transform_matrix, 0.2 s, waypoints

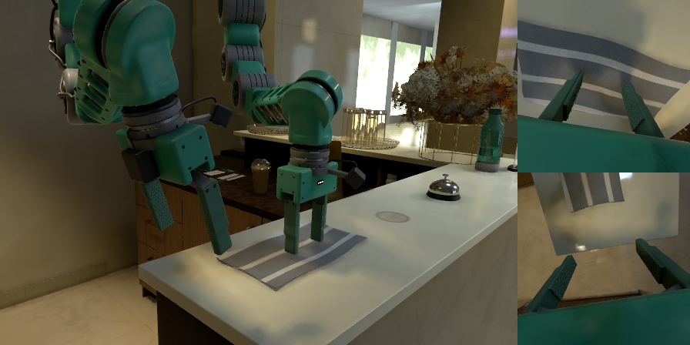R 384 -352 331, 3 32 -95, 100 -10 0, 104. L 422 -115 245, 0 0 -100, -11 -99 0, 65. Base. Camera 734 -697 515, -56 80 -22, 81 58 2
right matrix: 0.095 0.995 0.029 0.384 0.943 -0.099 0.316 -0.352 0.318 -0.003 -0.948 0.331; gripper: 0.104
left matrix: 0.994 -0.107 -0.004 0.422 -0.107 -0.994 0.000 -0.115 -0.004 0.001 -1.000 0.245; gripper: 0.065
base: 0.000 0.000 0.000

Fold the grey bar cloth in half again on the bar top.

right matrix: 0.095 0.995 0.029 0.384 0.943 -0.099 0.317 -0.352 0.318 -0.003 -0.948 0.331
left matrix: 0.994 -0.105 -0.001 0.421 -0.105 -0.994 -0.001 -0.116 -0.001 0.001 -1.000 0.244
